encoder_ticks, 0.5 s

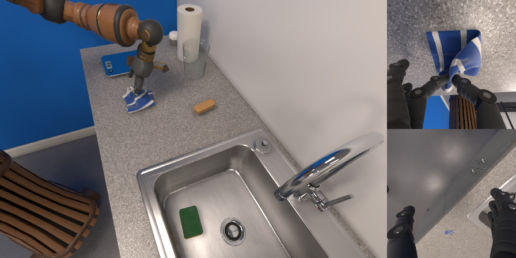R joints 54 0 62 0 -115 -90, 700 -237 1136, 0 0 -100, 0 100 0, 126, tips 0 -75 145, 23 74 147, 0 74 147, -23 74 147. L joints 1 50 90 -119 108 -57, 379 491 976, -29 -18 -94, 52 -85 0, 0, tips 0 8 145, 23 -78 145, 0 -8 146, -23 -79 145. Torso joints 928. Camera 766 8 1507, -16 58 -80, 93 35 6
2657,2048,2749,2047,738,1024,126,0,-75,145,23,74,147,0,74,147,-23,74,147,2059,2614,3074,693,3278,1403,0,0,8,145,23,-78,145,0,-8,146,-23,-79,145,928

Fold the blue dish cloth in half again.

2657,2048,2750,2047,738,1024,126,0,-75,145,23,74,147,0,74,147,-23,74,147,2075,2580,3038,640,3275,1356,0,0,-23,124,23,-78,145,0,36,112,-23,-79,145,928
